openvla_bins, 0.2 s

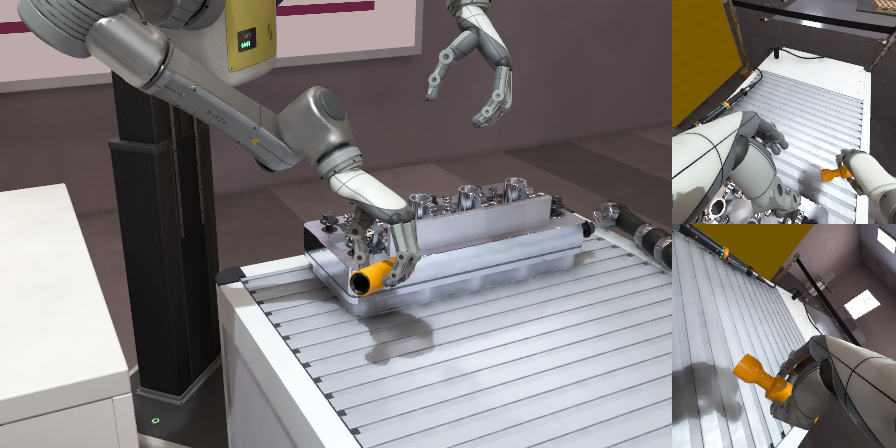R 64 67 1036, -4 98 21, 87 14 -47, 29, tips 15 27 134, 25 72 135, 6 72 135, -11 72 131. L 180 -177 1098, -50 86 6, -84 -50 19, 62, tips 12 -12 134, 25 -90 135, 6 -90 135, -11 -91 131. Camera 612, -1 -92 -39

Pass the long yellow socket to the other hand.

126 112 125 105 114 119 35 128 128 128 128 128 128 128 128 128 128 128 128 116 128 124 130 139 122 151 128 128 128 128 128 128 128 128 128 128 128 128
